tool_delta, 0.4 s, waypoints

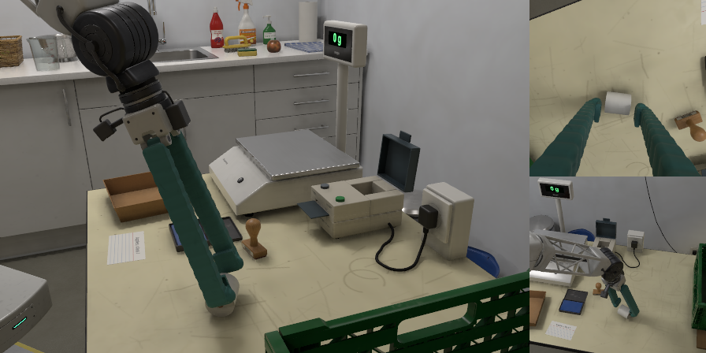R -84 458 706, 31 95 -3, 9 0 100, 73. Camera 521, -1 37 93, 100 3 0

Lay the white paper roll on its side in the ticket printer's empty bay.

R500500500500500500479
